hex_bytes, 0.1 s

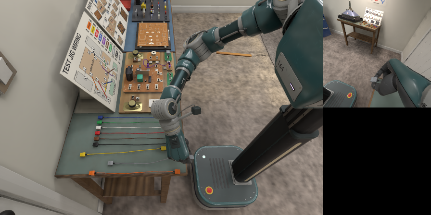R 116 705 263, 43 90 1, 2 0 -100, 3, tips 15 34 124, 16 59 126, 7 45 63, -10 42 56, -22 42 51. Base. Camera 1550, 1 82 57, 100 -1 0

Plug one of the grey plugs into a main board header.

7EF80274880E7C380CFEB800800800800800800800800800800800800800800800800800800
